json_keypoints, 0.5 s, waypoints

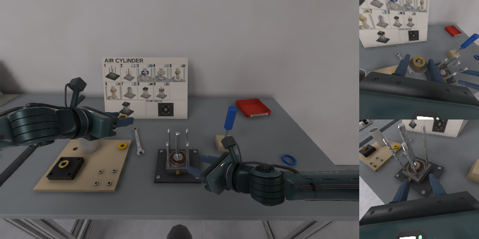R 416 -57 84, 62 58 -53, 68 -73 0, 51. L 490 172 209, 77 -40 -50, -46 -89 0, 47. Base. Head 0 38. Camera 115 0 496, 79 0 -62, 0 -100 0
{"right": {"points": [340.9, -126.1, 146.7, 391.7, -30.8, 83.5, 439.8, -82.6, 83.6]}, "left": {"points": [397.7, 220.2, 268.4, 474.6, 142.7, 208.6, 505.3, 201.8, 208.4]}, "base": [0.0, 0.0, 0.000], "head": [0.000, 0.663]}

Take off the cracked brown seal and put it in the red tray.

{"right": {"points": [353.8, -107.4, 132.0, 404.2, -11.1, 70.1, 452.7, -62.5, 69.9]}, "left": {"points": [398.0, 220.1, 268.5, 477.2, 146.8, 208.7, 503.5, 197.6, 208.7]}, "base": [-0.6, 0.2, 0.000], "head": [0.002, 0.661]}
